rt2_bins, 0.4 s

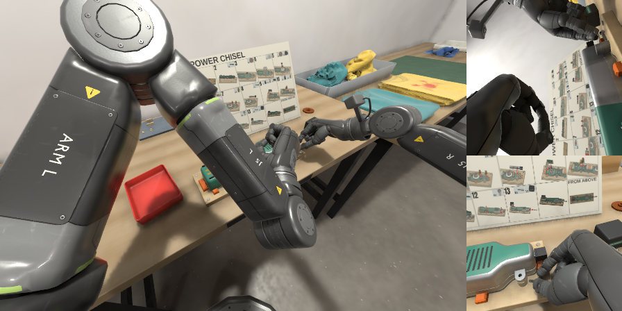R 611 -17 41, -24 60 -76, 93 37 0, 0, tips 15 37 124, 16 55 126, 6 44 74, -10 41 65, -22 39 59. L 500 82 135, 67 73 -15, -72 60 -34, 0, tips 17 -42 106, 19 -49 107, 7 -44 67, -10 -41 60, -21 -40 55. Base. Head 20 33. Camera 175 29 386, 66 29 -69, 34 -94 -7

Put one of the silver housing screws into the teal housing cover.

0 128 129 124 128 128 128 239 128 125 128 127 131 128 128 128 128 128 128 128 128 128 128 128 128 128 128 128 128 254 128 128 128 128 128 128 128 128 128 128 128 128 128 128 128 128 128 128 128 128
